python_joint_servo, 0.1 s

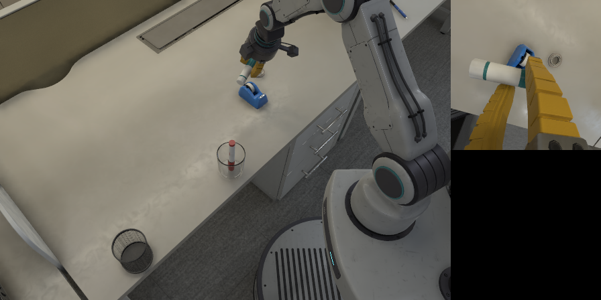R joints 61 44 95 22 -65, 318 -474 166, 16 -29 -94, 4 -95 30, 33. Torso joints 505. Camera 404 344 940, 0 -56 -83, -100 1 0
arm.servo_j([1.072, 0.763, 1.658, 0.382, -1.134])
arm.gripper.move(0.033)
torso.move(0.505)

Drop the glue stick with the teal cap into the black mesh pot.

arm.servo_j([0.983, 0.737, 1.727, 0.280, -1.197])
arm.gripper.move(0.023)
